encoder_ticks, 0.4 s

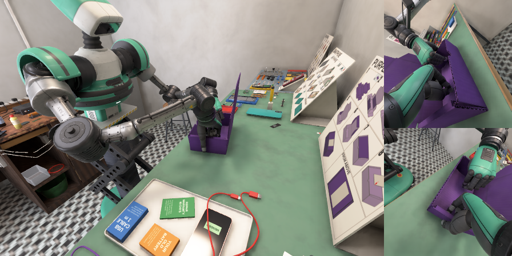R joints 69 28 -58 82 79 -86 -49, 527 -72 18, 2 -23 -97, -6 97 -23, 4, tips 15 30 124, 17 54 123, 7 45 64, -10 44 57, -22 42 52. L joints 33 25 -24 103 63 -69 -59, 535 64 16, 37 -15 -91, -10 97 -20, 0, tips 7 -46 122, 18 -42 122, 6 -44 74, -10 -41 66, -22 -39 59. Torso joints 229. Base. Camera 696 -569 395, -35 80 -49, 93 36 -8
2832,2361,1387,2976,2951,1070,1494,4,15,30,124,17,54,123,7,45,64,-10,44,57,-22,42,52,2429,2337,1777,3217,2769,1259,1381,0,7,-46,122,18,-42,122,6,-44,74,-10,-41,66,-22,-39,59,229,0,0,2048

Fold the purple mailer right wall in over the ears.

2829,2361,1391,2972,2956,1073,1492,0,15,39,122,17,54,123,7,45,65,-10,43,57,-21,42,52,2406,2308,1794,3419,2532,1200,1818,0,15,-42,125,17,-50,125,6,-43,73,-10,-41,65,-21,-40,59,229,0,0,2048
